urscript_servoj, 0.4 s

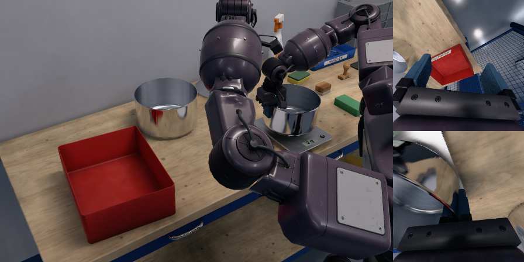R joints 43 111 -47 127 -83 66 -90, 437 -444 113, 1 -1 -100, 82 58 0, 5. L joints 117 36 -53 86 -70 115 -96, 532 -31 446, 0 0 -100, 0 100 0, 94. Torso joints 215. Camera 425 855 930, 17 -80 -58, -98 -21 -1
servoj([0.7526, 1.9293, -0.8231, 2.2225, -1.4568, 1.1597, -1.5748]) # right
rq_move(240) # right
servoj([2.0442, 0.6268, -0.9256, 1.5042, -1.2221, 2.0077, -1.6731]) # left
rq_move(0) # left
set_torso([0.215])

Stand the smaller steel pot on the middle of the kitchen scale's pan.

servoj([0.7279, 1.8941, -0.8391, 2.2038, -1.4817, 1.1451, -1.5726]) # right
rq_move(164) # right
servoj([2.0438, 0.6256, -0.9267, 1.5012, -1.2236, 2.0079, -1.6753]) # left
